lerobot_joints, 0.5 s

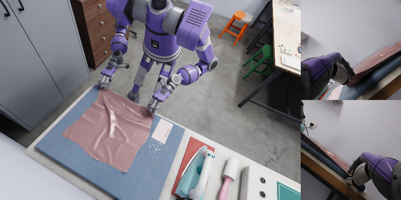R joints -14 26 -15 128 -74 -19 86, 362 -152 823, 68 10 -72, 71 11 69, 13, tips 15 36 124, 21 64 126, 4 64 126, -13 59 123. L joints -10 30 -15 134 -54 -24 69, 383 158 857, 69 -10 -72, -71 10 -69, 0, tips 11 -47 121, 21 -52 125, 4 -57 126, -12 -49 122. Torso joints 429. Camera 809 266 1563, -56 -16 -81, -44 89 13
{"right_j1.pos": -13.9, "right_j2.pos": 26.1, "right_j3.pos": -15.0, "right_j4.pos": 128.4, "right_j5.pos": -73.8, "right_j6.pos": -18.9, "right_j7.pos": 85.7, "right_grip.pos": 14, "right_thumb_x.pos": 15.2, "right_thumb_y.pos": 35.9, "right_thumb_z.pos": 124.3, "right_index_x.pos": 21.2, "right_index_y.pos": 63.8, "right_index_z.pos": 126.5, "right_middle_x.pos": 4.1, "right_middle_y.pos": 64.2, "right_middle_z.pos": 125.6, "right_ring_x.pos": -12.7, "right_ring_y.pos": 59.1, "right_ring_z.pos": 122.6, "left_j1.pos": -10.1, "left_j2.pos": 30.3, "left_j3.pos": -14.9, "left_j4.pos": 133.9, "left_j5.pos": -53.6, "left_j6.pos": -24.1, "left_j7.pos": 69.3, "left_grip.pos": 0, "left_thumb_x.pos": 10.7, "left_thumb_y.pos": -47.2, "left_thumb_z.pos": 121.5, "left_index_x.pos": 21.1, "left_index_y.pos": -51.6, "left_index_z.pos": 125.0, "left_middle_x.pos": 4.2, "left_middle_y.pos": -57.4, "left_middle_z.pos": 126.3, "left_ring_x.pos": -12.2, "left_ring_y.pos": -48.9, "left_ring_z.pos": 121.7, "t1.pos": 428.9}

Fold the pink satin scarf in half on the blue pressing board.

{"right_j1.pos": -14.1, "right_j2.pos": 26.6, "right_j3.pos": -15.3, "right_j4.pos": 129.0, "right_j5.pos": -72.6, "right_j6.pos": -19.7, "right_j7.pos": 84.6, "right_grip.pos": 5, "right_thumb_x.pos": 15.3, "right_thumb_y.pos": 43.2, "right_thumb_z.pos": 124.3, "right_index_x.pos": 21.2, "right_index_y.pos": 62.1, "right_index_z.pos": 125.4, "right_middle_x.pos": 4.0, "right_middle_y.pos": 63.3, "right_middle_z.pos": 125.3, "right_ring_x.pos": -12.5, "right_ring_y.pos": 58.3, "right_ring_z.pos": 121.9, "left_j1.pos": -10.1, "left_j2.pos": 30.3, "left_j3.pos": -14.9, "left_j4.pos": 133.8, "left_j5.pos": -53.6, "left_j6.pos": -24.1, "left_j7.pos": 69.4, "left_grip.pos": 0, "left_thumb_x.pos": 16.8, "left_thumb_y.pos": -58.7, "left_thumb_z.pos": 117.0, "left_index_x.pos": 20.5, "left_index_y.pos": -41.7, "left_index_z.pos": 120.9, "left_middle_x.pos": 4.5, "left_middle_y.pos": -49.9, "left_middle_z.pos": 122.8, "left_ring_x.pos": -12.2, "left_ring_y.pos": -49.3, "left_ring_z.pos": 121.7, "t1.pos": 428.8}
